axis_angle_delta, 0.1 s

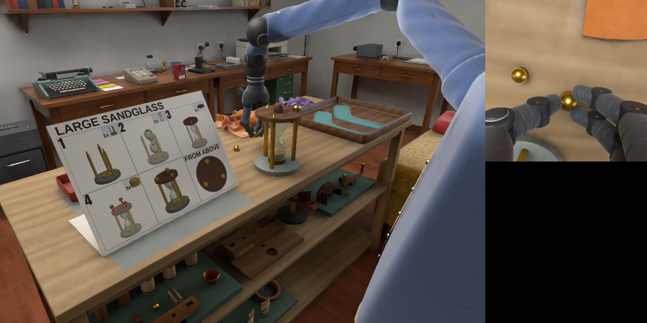R 798 -264 62, 0 0 -100, -1 -100 0, 11, tips 0 -17 176, 15 17 178, -15 16 178. Base. Camera 24 578 493, 63 -64 -44, -71 -70 -1

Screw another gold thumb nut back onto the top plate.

position: -0.3 0.2 4.5; rotation: -0.02 -0.03 1.00 6.7; gripper: 0.0; thumb: 0.0 1.1 -0.5; index: 0.0 -1.0 -0.4; middle: 0.0 -0.9 -0.4
base: 0.0 0.0 0.0
